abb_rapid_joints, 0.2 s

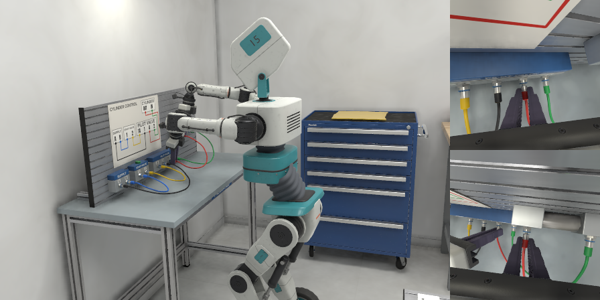R joints 103 29 -91 61 -80 87 -152, 625 -191 182, 17 15 -97, 10 -99 -14, 13. L joints 94 5 -101 66 -91 55 -108, 616 -77 64, 35 -32 -88, 10 -92 37, 13. Torso joints 288. Base. Camera -673 1755 621, 46 -86 -22, -88 -46 -4
T_ROB_R: MoveAbsJ [103.1,28.6,-91.1,60.5,-80.3,87.2,-152.3], vmax, fine, tool0;
T_ROB_R: g_MoveTo 12.8;
T_ROB_L: MoveAbsJ [93.8,5.4,-100.9,65.6,-91.5,55.4,-107.6], vmax, fine, tool0;
T_ROB_L: g_MoveTo 12.7;
Set_torso [288.4];
Set_base [0.0,0.0,0.0];

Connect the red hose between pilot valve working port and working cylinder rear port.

T_ROB_R: MoveAbsJ [102.7,26.9,-91.0,57.4,-80.9,85.9,-153.9], vmax, fine, tool0;
T_ROB_R: g_MoveTo 0.0;
T_ROB_L: MoveAbsJ [93.3,4.8,-100.6,62.9,-91.6,54.5,-109.6], vmax, fine, tool0;
T_ROB_L: g_MoveTo 0.0;
